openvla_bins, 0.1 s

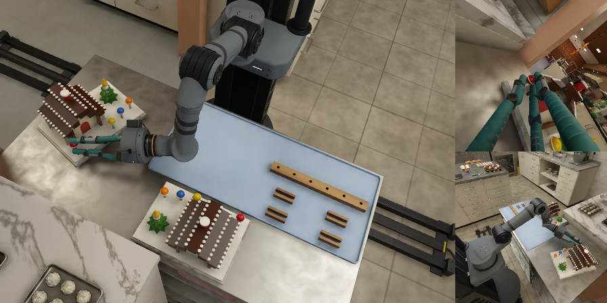R -421 -20 1069, -100 -2 7, -5 -48 -87, 22. Base. Camera 1008, 8 -52 -85

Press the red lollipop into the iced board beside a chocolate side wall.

128 128 129 131 126 128 25 128 128 128
